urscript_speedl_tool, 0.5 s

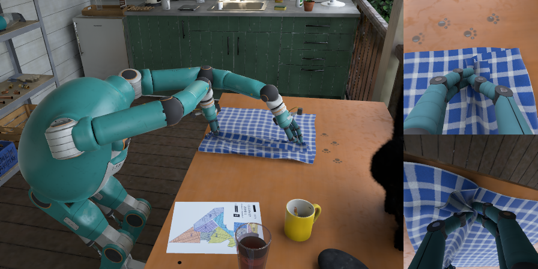R 31 756 1310, 22 97 9, -9 -7 99, 0, tips 0 -4 142, 12 10 146, -12 10 146. L 361 755 1217, 52 84 -18, -38 4 -92, 0, tips 0 2 142, 12 -3 144, -12 -10 147. Camera 783, -2 50 86, 100 4 0

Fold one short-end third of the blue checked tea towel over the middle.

speedl(in_tool([-0.009, 0.027, 0.004, 0.00, 0.00, 0.00]), a=5) # right
rq_move(213) # right
set_thumb([0.000, -0.035, 0.008]) # right
set_index([0.000, 0.027, 0.006]) # right
set_middle([0.000, 0.029, 0.005]) # right
speedl(in_tool([-0.004, -0.029, -0.002, 0.00, 0.00, 0.00]), a=5) # left
rq_move(212) # left
set_thumb([0.000, 0.027, 0.005]) # left
set_index([0.000, -0.023, 0.002]) # left
set_middle([0.000, -0.025, 0.003]) # left
